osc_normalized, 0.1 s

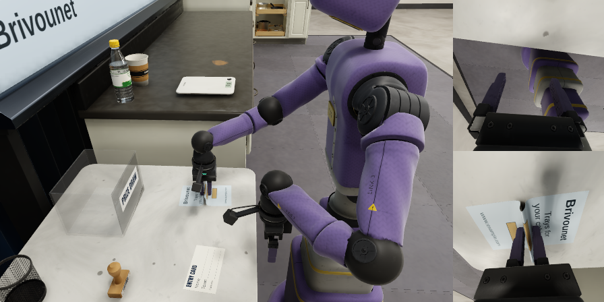R 420 -60 762, 1 0 -100, 100 5 0, 12. L 235 172 807, 0 0 -100, 0 -100 0, 68. Camera 298 674 1401, 6 -83 -55, -100 -7 -1

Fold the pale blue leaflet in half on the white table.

[-0.001, 0.002, 0.037, 0.009, -0.005, 0.000, 0.83, 0.000, 0.000, 0.000, 0.000, 0.000, 0.000, -1.00]
